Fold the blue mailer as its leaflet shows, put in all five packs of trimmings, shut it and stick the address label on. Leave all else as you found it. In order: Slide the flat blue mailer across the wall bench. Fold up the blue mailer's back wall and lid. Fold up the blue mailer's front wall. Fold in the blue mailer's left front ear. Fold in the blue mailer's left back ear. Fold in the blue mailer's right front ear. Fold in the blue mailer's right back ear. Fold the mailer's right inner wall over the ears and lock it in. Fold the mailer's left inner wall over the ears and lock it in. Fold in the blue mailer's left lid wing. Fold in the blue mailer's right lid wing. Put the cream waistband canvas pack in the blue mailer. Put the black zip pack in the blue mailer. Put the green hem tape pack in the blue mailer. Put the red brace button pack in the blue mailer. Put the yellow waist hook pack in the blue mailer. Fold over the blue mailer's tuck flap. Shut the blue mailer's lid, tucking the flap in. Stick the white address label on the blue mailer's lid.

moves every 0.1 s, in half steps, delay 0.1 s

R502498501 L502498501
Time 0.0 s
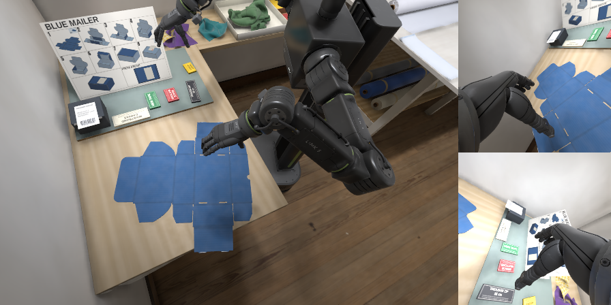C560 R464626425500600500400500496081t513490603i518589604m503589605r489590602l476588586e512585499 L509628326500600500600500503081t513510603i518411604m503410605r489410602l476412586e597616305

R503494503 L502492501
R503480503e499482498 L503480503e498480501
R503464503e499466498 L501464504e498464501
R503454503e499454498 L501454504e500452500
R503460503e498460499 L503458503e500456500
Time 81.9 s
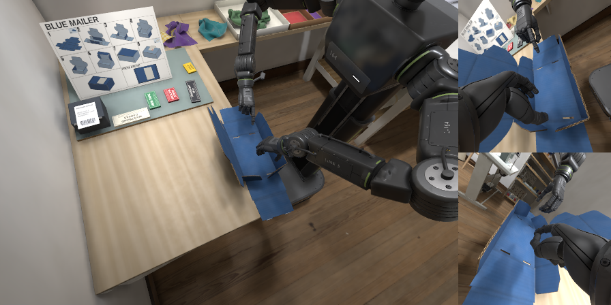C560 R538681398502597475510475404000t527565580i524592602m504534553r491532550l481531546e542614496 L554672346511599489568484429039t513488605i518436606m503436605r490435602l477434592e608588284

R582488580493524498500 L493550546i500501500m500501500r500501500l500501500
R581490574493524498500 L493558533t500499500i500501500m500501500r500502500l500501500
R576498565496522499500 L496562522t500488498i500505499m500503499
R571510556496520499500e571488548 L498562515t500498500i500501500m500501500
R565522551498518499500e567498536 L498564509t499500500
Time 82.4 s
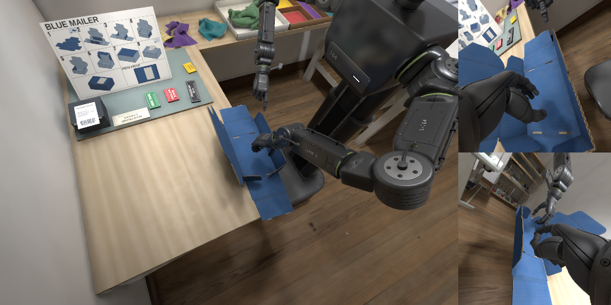C560 R554679414497595470493470405000t527565580i524592602m504534553r491532550l481531546e558608513 L553683355515598485567479429027t513480604i518441605m504440605r490438602l477436592e597595291

R563546544498518501500e580524530 L498570509t500503501
R563570537498518501500 L498578509
R549576525500516500500 L500568508e486544523
R529568514 L501550504
R511554503 L500532500
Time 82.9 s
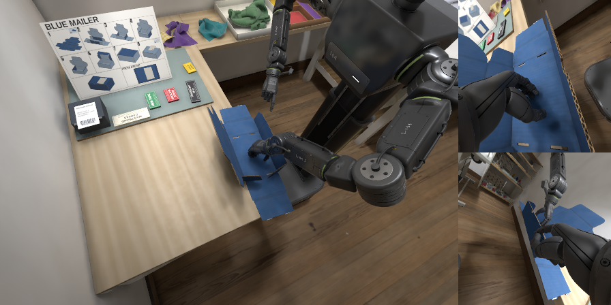C560 R565690421494595469481468407000t527565580i524592602m504534553r491532550l481531546e576614518 L552698356514598485567479428031t513482605i518439605m503439605r490438602l477437592e594605295

R503546495 L501526498
R501532496 L501520498
hold
R499506498 Li500496502m500496501
Li500494502
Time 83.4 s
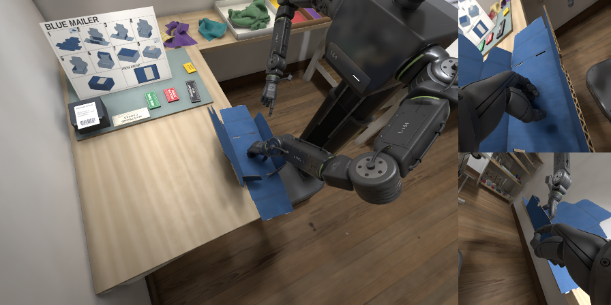C560 R566698421494595469480469407000t527565580i524592602m504534553r491532550l481531546e580621516 L551700357513598486567481428027t513482605i518443604m504443604r490438602l477437592e593608297

Li499493502m500494502
Li499492502
Li499491502m499493502
L506516492i500490502
R499498496 Li500489503m500492503
R498500494
Li500488503
R499500496 Lm500492502
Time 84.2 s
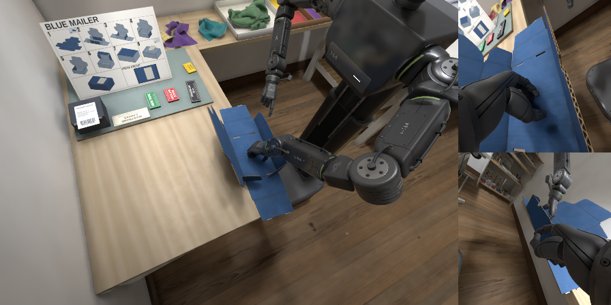C560 R565698421493595469480469407000t527565580i524592602m504534553r491532550l481531546e580621516 L552700357513598487567482428028t513482605i518443605m503441605r490438602l477437592e594608296

Li500487502
Li500486501
Li500485501m499492502
R498504499
R494512500 Li500485501
R483522499 Li500484501
R461528489 Li500484501
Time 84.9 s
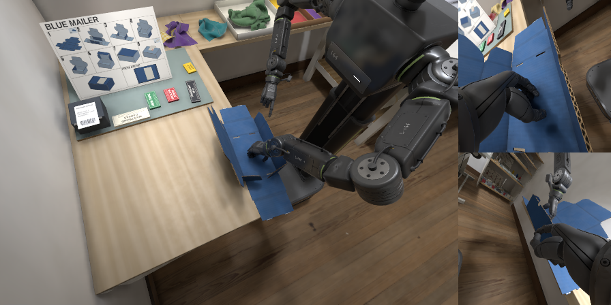C560 R565699421493595469480469407000t527565580i524592602m504534553r491532550l481531546e580622516 L552700357513598487567482428029t513482605i517442605m503439605r490438602l477437592e594608296

R442528480500496500500 Li500483501
R427522474500492500500
R422512471500484500500 Li500483501
R421500472500474500500 Li500482501
R422490471500464500500
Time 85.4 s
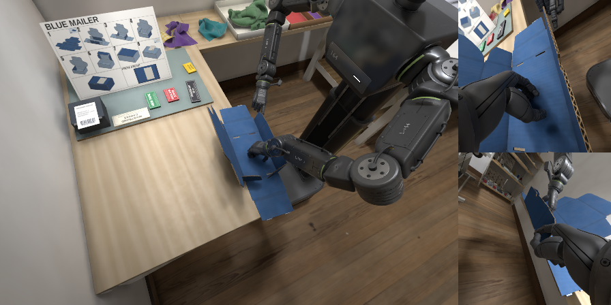C560 R554704417495595469484468407000t527565580i524592602m504534553r491532550l481531546e569625510 L552700357513598487567482428030t513482605i517441605m503439605r490438602l477437592e594608296

R427486465502456501500 Li500481501
R433486457502450501500e383458422
R444488444502444501500e395470408
R455492434504442499500e410482400 Li500480501
R471494423504440499500i499503499 Li500479500
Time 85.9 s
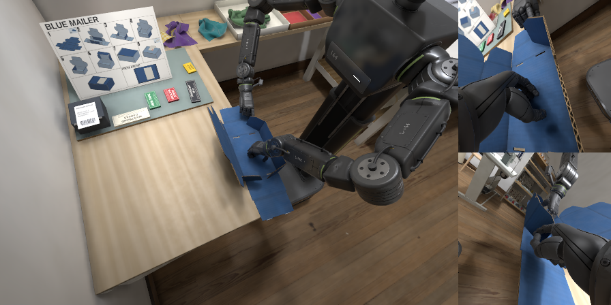C560 R541702409504595468515468407000t527565580i525590602m504534553r491532550l481531546e544618496 L552700357513598487567482428030t513482605i517441605m503439605r490438602l477437592e594607296

R486496419504438499500 Lm500494503
R506500417502436499500 Li501479500
R519502423502438501500i500504499 Li501479500
R519502446501456502500 Li501479500
Li500478500
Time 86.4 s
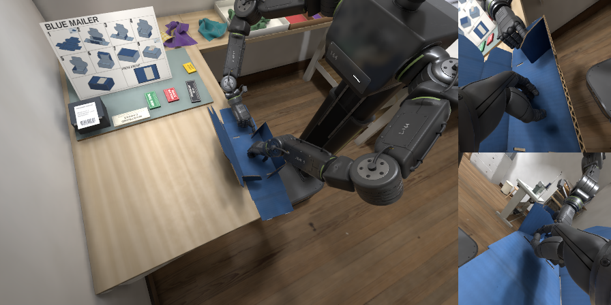C560 R538702393517595474554469422000t527565580i524591602m504534553r491532550l481531546e530618473 L552700357513598487567482428030t513482605i518440605m504439605r490438602l477437592e594607296

R507500489500492500500
R499500498500502500500i500503499 Lm499494503
R485496505500524500500
R470496513499546498500 Lm498494503
R463498530497560497500 Li500479501
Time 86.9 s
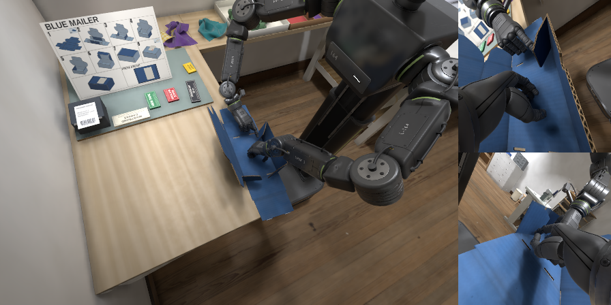C560 R539701390518595475559469425000t527565580i524595601m504534553r491532550l481531546e529618469 L552700357513598487567482428031t513482605i518439605m504439605r490438602l477437592e594607296

R464502546495566497500i501501499
R473504562491566497500i501500499
R482506572487566498500i500498500
R489506574485566498500i500497501 Li501479500
R482506574485564500500
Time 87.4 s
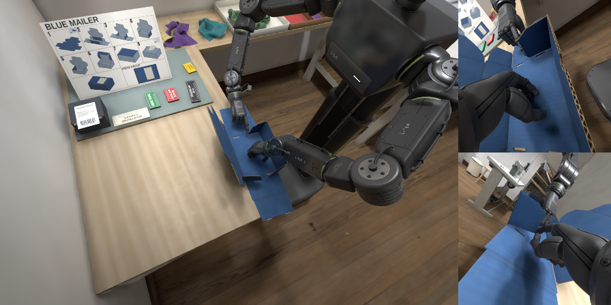C560 R533701399507593465519464409000t527565580i524595601m504534553r491532550l481531546e539620487 L552699357513598487567482428031t513482605i517439606m503438606r490438602l477437592e594607296

R457506573484548501500
R428508567484530501500
R404512556484514503500 Lm499495502
R392512536484506503500
R387514505 Li502479500
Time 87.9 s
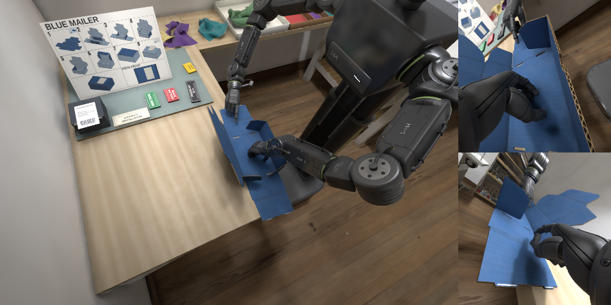C560 R522702413495589454491454412000t527565580i524593602m504534553r491532550l481531546e553625500 L552699357513598487567482428031t513482605i517439606m503438606r490438602l477437592e594607296

R395514471
R434512432
R479508415 Li502479499m499495501
R523504437
R550498472
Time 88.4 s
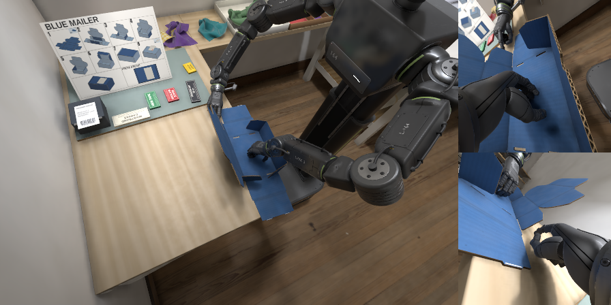C560 R505705407494586450490449414000t527565580i524593602m504534553r491532550l481531546e547631488 L552699357513598487567482428031t513482605i518439606m503439606r490438602l477437592e594607296

R562492498506500500500 Li501479500
R568488505512500498500
R566482497520500498500
R566476489528500496500 Lm500495502
R562474475528502496500 Li500479501
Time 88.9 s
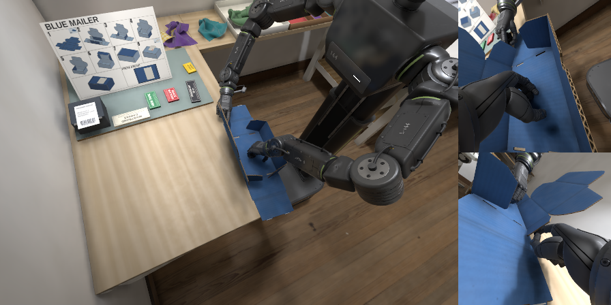C560 R517703404494589455490455411000t527565580i524592602m504534553r491532550l481531546e548628493 L552700357513598487567482428031t513482605i518439605m503439605r490438602l477437592e594607296

R555478467524504497500
R545486453514506498500
R533494442506508498500
R518502434502510499500 Lm500496502
R506506436500510500500
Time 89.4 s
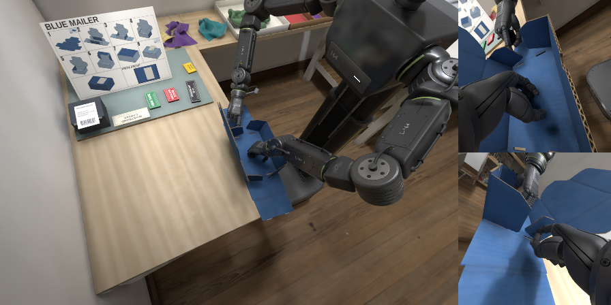C560 R527700396495595469485469406000t527565580i523591602m504534553r491532550l481531546e542622490 L552699357513598487567482428031t513482605i518439606m503438606r490438602l477437592e594607296

R499506454i501502500
Li500479499
Ri501502499 Lm500497501
Ri501501499
Li499480500
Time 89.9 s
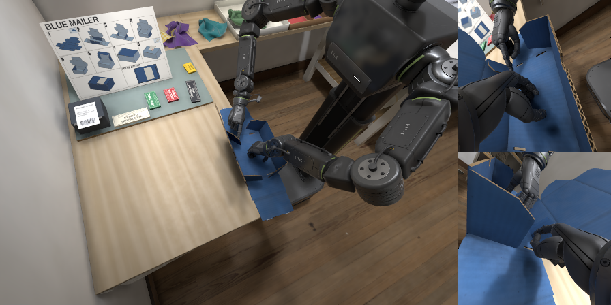C560 R528701388493595469481469407000t527565580i525592602m504534553r491532550l481531546e540626485 L552700357513598487567482428031t513482605i518439605m503438605r490438602l477437592e594607296

Ri500502499
hold
hold
R498502501
hold
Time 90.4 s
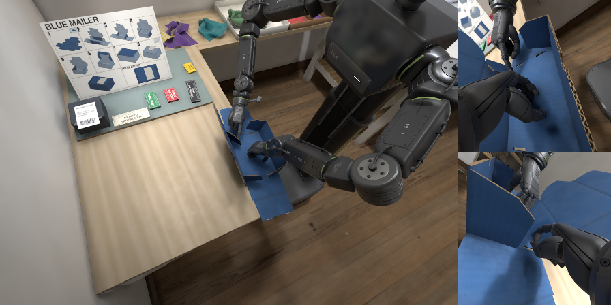C560 R528701388493595469481468407000t527565580i525593602m504534553r491532550l481531546e540626485 L552700357513598487567482428031t513482605i518439605m503438605r490438602l477437592e594607296

Ri499501500
Ri499500500
R500502500 Lm501497502
Ri499499501
Lm501498502
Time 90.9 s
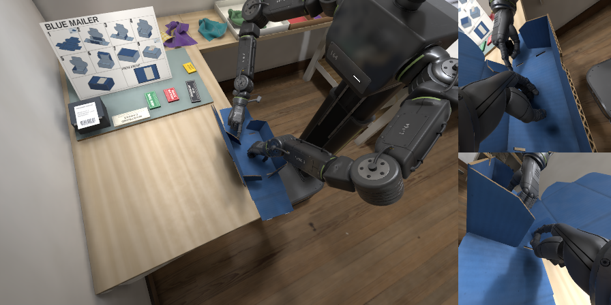C560 R528701388493595469481468407000t527565580i525593601m504534553r491532550l481531546e540626485 L552700357513598487567482428031t513482605i518439605m503438605r490438602l477437592e594607296

hold
hold
R499502498501500498500i499499500
hold
R502498499 Li498480501
R515470508500502500500i500501499
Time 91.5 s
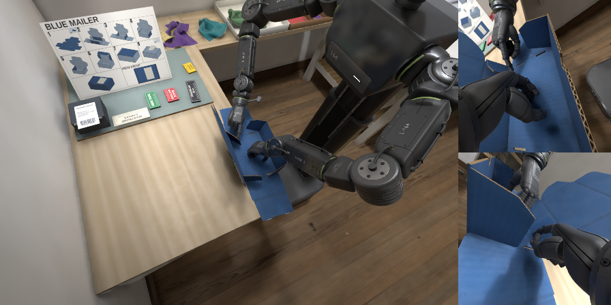C560 R528701388494595469481469407000t527565580i524592602m504534553r491532550l481531546e540626484 L552700357512598487567482428031t513482605i518439605m503439605r490438602l477437592e594607296

R532434516 Li498480500m500498501
R537404526498506501500
R534392531496512501500
R542402536492516502500
R556424535489516503500
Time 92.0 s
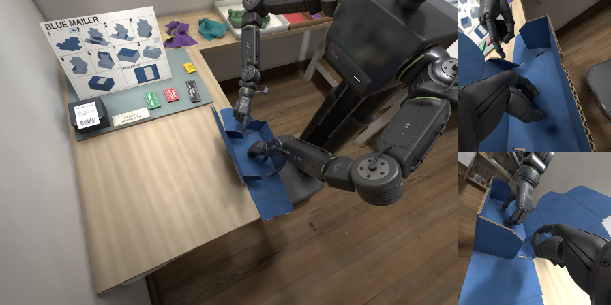C560 R533688392492595469478468408000t527565580i524592602m504534553r491532550l481531546e541618492 L552700357513598487567482428030t513482605i517439605m503439605r490438602l477437592e594607296

R579458535485516505500 Li499479500
R601488532481516506500e574530551
R617508530479516506500e578544539
R622518524477516507500e581552528 Li500479500
R608542512474518510500e580568510
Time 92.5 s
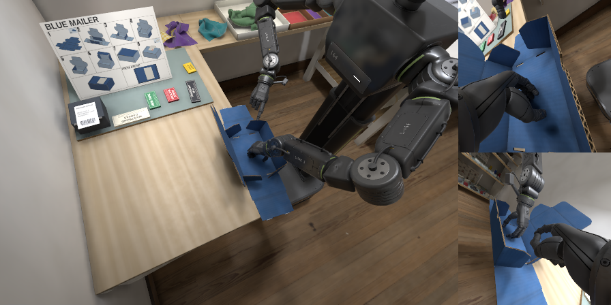C560 R550679399485591461469458415000t527565580i524593601m504534553r491532550l481531546e554620504 L552700357513598487567482428031t513482605i517439605m503439605r490438602l477437592e594607296

R588572495472518510500
R574598482472518512500
R564606477474516512500
R534582475480512510500
R497546476 Lm500498500
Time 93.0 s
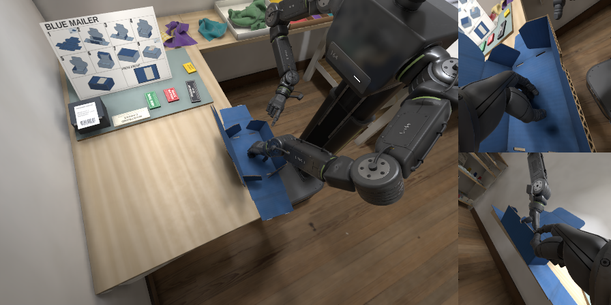C560 R568693398471580447462440429000t527565580i524593601m504534553r491532550l481531546e570637501 L552699357513598487567482428031t513482605i517439605m503439605r490438602l477437592e594607296

R464514477
R448498480 Li501480500
R458494485
R477496492i500499501
R512498513499504498500 Lm500500501
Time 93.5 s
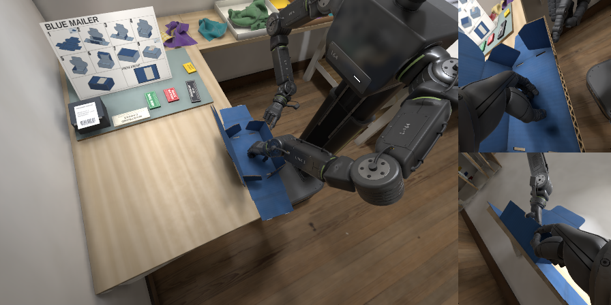C560 R563698393468577444462436433000t527565580i524593601m504534553r491532550l481531546e571642496 L552700357513598487567482428031t513482605i518439605m504438605r490438602l477437592e594607296

R545500539501506498500
R549500573501514498500
R530500602504520499500e517460549
R505498615505526496500i500501500
R487496617507528496500 Lm500501500
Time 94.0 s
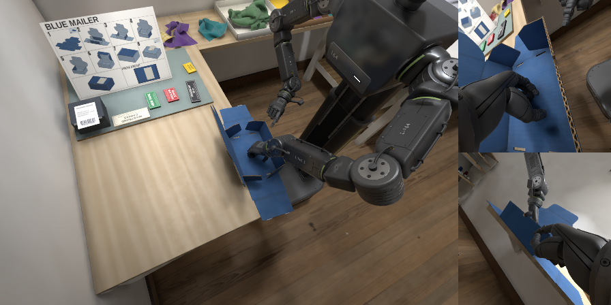C560 R569698403465577447457437435000t527565580i524592602m504534553r491532550l481531546e574638502 L552700357513598487567482428031t513482605i518439605m504438605r490438602l477437592e594607296

R461494606507530496500
R438494592508532493500
R442496563507526494500
hold
R483500511
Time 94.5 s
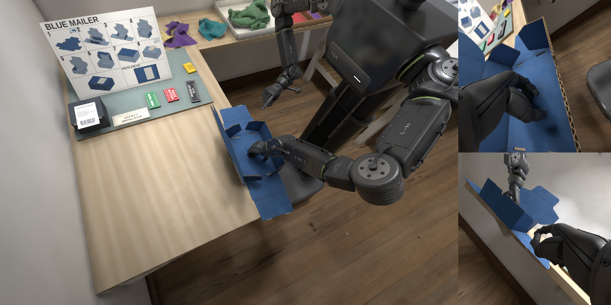C560 R562697425459581459442442443000t527565580i524593602m504534553r491532550l481531546e573627511 L552700357513598487567482428031t513482605i518439605m504439605r490438602l477437592e594607296

R494500502
hold
hold
hold
Rt500491510i499499500m500499507r500499502 Lm499500500
Rt496471522i496498501m500504528r500498518l501497508
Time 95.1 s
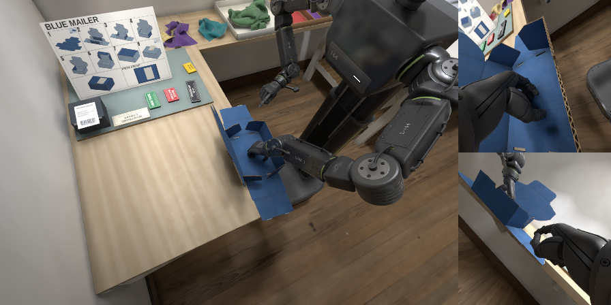C560 R560697427458582461440443444000t527565580i524593602m504534554r491532550l481531546e573626511 L552700357513598487567482428031t513482605i518439605m504439605r490438602l477437592e594607296

Rt491441525i495497502m499526546r499514543l501502530
Rt489441516i495497502m499555542r498543550l497527544
Rt489453502i497498501m499551523r498560532l492553532
Rt493475496l494554510
Rt496488497m500512499l500528497 Lm501500500
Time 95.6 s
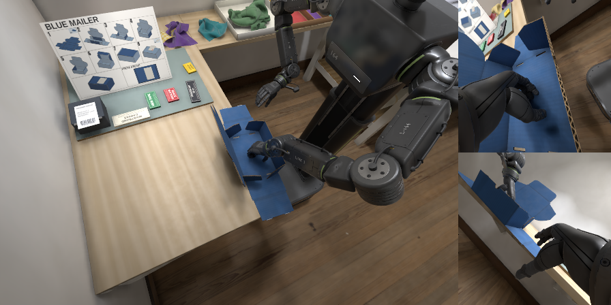C560 R560697426458582461440443444077t515497605i518589604m503583606r489577605l476566592e573626511 L552700357513598487567482428031t513482605i518439605m503439605r490438602l477437592e594607296

Rm500504499r500507498l501510496
R502516493497504505500l501504498
R509554481491512513500
R517590466483520522500l500503499
R522612454479526527500e593630406 Li500480500
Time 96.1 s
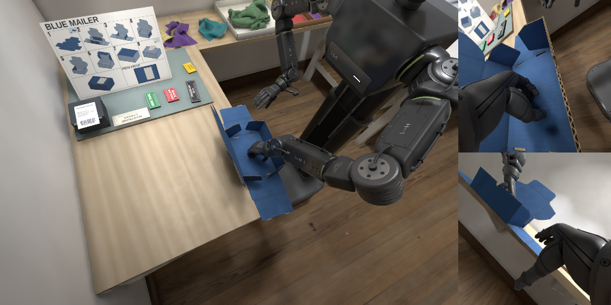C560 R560702425453579460441438448081t513489603i518589604m503590605r489590602l476587586e574630509 L552700357513598487567482428031t513482605i518439605m504439605r490438602l477437592e594607296

R512604450480526525500e602616401
R482568455488518516500e578574427
R454534464e534536459
R433512470
R432492476
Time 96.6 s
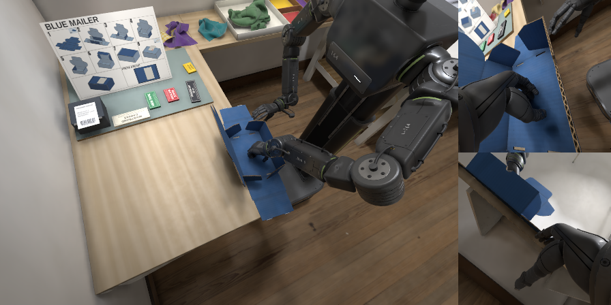C560 R557717416438567459445425463081t513489603i518589604m503590605r489590602l477586587e590650493 L552700357513598487567482428031t513482605i517438605m504439605r490438602l477437592e594607296

R454464485
R476438490503496497500
R491424492507484489500m500501500 Li501481501
R495422491513472481500
R498426486520462475500m499502500
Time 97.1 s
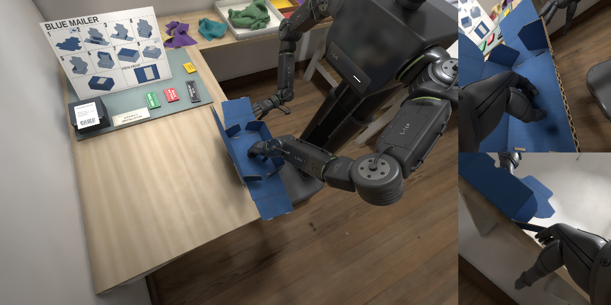C560 R550708413442570459444429459081t513489603i518589604m504588605r489590602l477586587e586647496 L552700357513598487567482428031t513482605i517438605m504439605r490438602l477437592e594607296

R503432480524456474500
R503438474526452476500m500502500
R503444468526452476500 Li501481501
R503452462529452477500
R501456460528450481500t500504502i501498501m500496500r500496500l500499501
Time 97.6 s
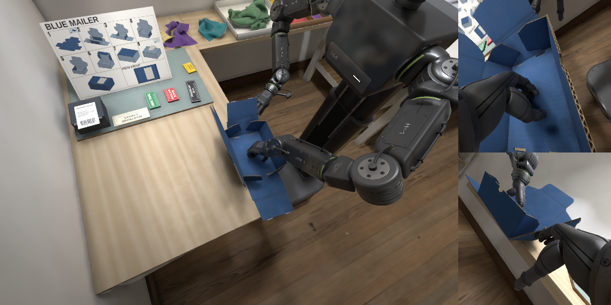C560 R551695408469586459450449430081t513489603i517588605m503591606r489590602l477586587e574633507 L551699357513598487567482428030t513482605i518439606m504439605r490438602l477437592e594607296

R495452468523442487500t500506502i501497501m500497500 Li501481500
R487446477519438492500t500515503i501494502m500495500r500494500l500497502
R478444483513438494500t500526503i501488502m500492500r500495500l500497502
R473446487511440495500t500524501i501489501m500492500r500496500l500497502
R470446490503444497500t501524499i500489500m500492500
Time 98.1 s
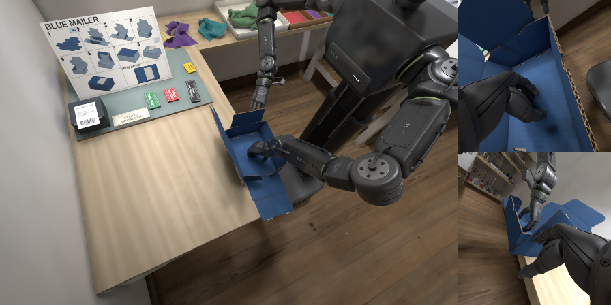C560 R550686403492594466481465408056t513509607i517575608m503582606r489583602l476583588e556620505 L551699357513598487567482428030t513482605i518439606m504439605r490438602l477437592e594607296

R465446494495448497500t501517497i500491499m501494500r500499500
R457444496489448497500t500490498i501499498m500490500r500487500l500491502 Li501480500
R451440498485444498500i501504498m500493500r500489501l500493502
R461454489482452497500t499490500i500498499m500487499r500486500l500489501
R483480472480470496500t499493499i500502499m500495499r500497500l499499500
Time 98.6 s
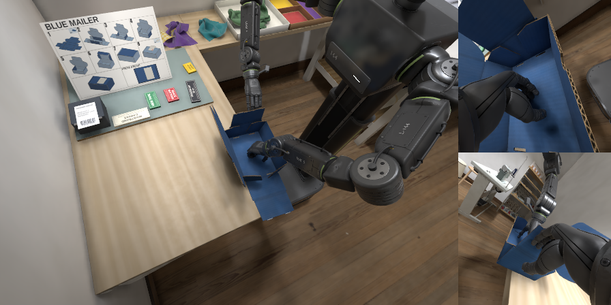C560 R543673401508591459518459411042t513514605i518569606m503568606r489571602l477572593e538599498 L551699357513598487567482428030t513482605i518439605m504439605r490438602l477437592e594607296

R503508455479486492500t500491500i500507500m500505500r500506500l500506498
R515524445479496494500t500485500i500514500m500512501r500514500l500513497
R518532447t500487500m500518500r500512500l500510497
R519538451498502499500i500512499
R514534462502502501500i500510499 Li501480500
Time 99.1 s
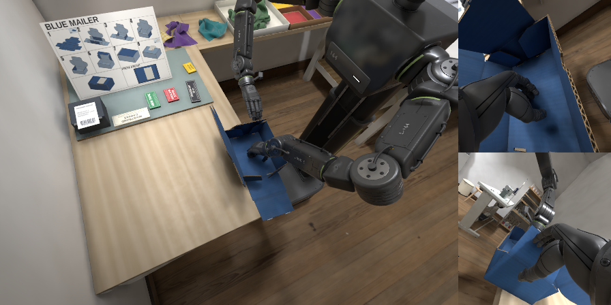C560 R544675392515585449524447419066t512499605i518577606m503578605r489581603l477581589e533604490 L551700357513598487567482428030t513482605i518439605m504439605r490438602l477437592e594607296

R510522476i500508499m500502500
R505510490502500501500i500505499
Ri500499500
Ri500496501 Li500481500
Rm501501501
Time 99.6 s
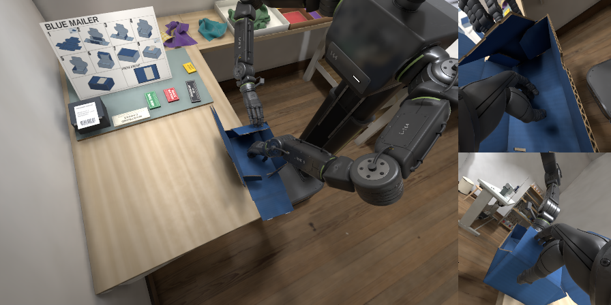C560 R545678388515585450524448418074t512497605i518585605m503581605r489582603l476582589e532608486 L551700357513598487567482428031t513482605i518439605m504439605r490438602l477437592e594607296

Ri500497500
Rm501502501 L505514496
R499502496m501502500 L503510497495498497500
R490500495500496500500 L499510496495496497500
R481500493500492500500 L494510495495492497500
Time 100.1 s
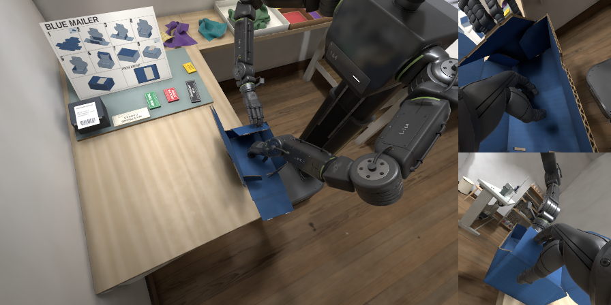C560 R545679388515585450524448418072t512497605i518581605m504582606r489582603l476582589e532608486 L552700357513598487567481428031t513482605i518438605m504439605r490438602l477437592e594607296

R477500492500488500500 L492510494497488497500
R474502491502488499500 L487510491498486499500
R472502492502488501500m499500500 L487510491498486499500i499482501
R474502491502490501500 L487510491498488499500
R481502493 Li499483501
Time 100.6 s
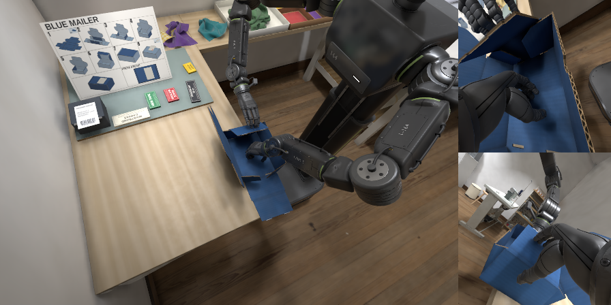C560 R540679387519585451530448420073t512497605i518581605m504583605r489582603l476582589e529605481 L550699356515598488572481434031t513482605i519438605m504439605r490438602l477437592e594608296

R491502497500496500500m499500500 Li498483500
hold
Rm499499500 Li498484500
Rm499499500 Li497484500
hold
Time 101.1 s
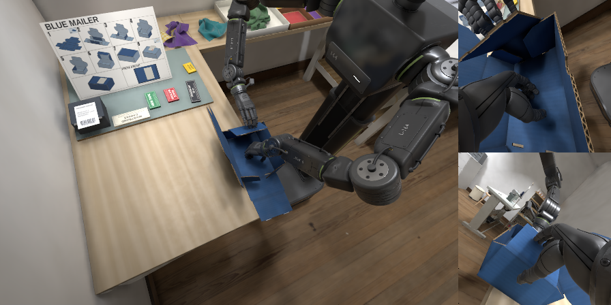C560 R539678386520585452533448421073t512497605i518581605m504583605r489582603l476582589e528605478 L549699356515598488574481435031t513482605i519438606m504439605r490438602l477437592e594609296

Rm499499500
Li497485500
L500506492t500501500m500499500
L508474479496506499500
L516434464496514499500t500502500i497484500m500498500r500499500l500499500
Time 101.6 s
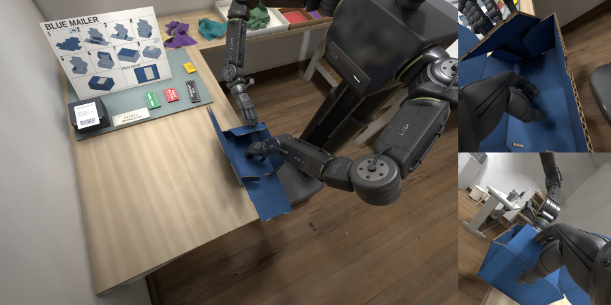C560 R539679386520585452533448421073t512497605i518581605m503582605r489582603l476582589e528605478 L549699356515598488573480435033t513482605i517435606m504439605r490438602l477437592e594609296

L524396453498514501500i500495499l500498500
Rm500499501 L526380448t500505500i502506499m500495500r500495500l500494500e544396451
L525396451502490506500i502509500l500495500e557420454
L518424455505472509500t500505500m500495500r500495500l500495500e567460459
L513452461510454514500t500506500i501500500m500494500r500494500l501497500
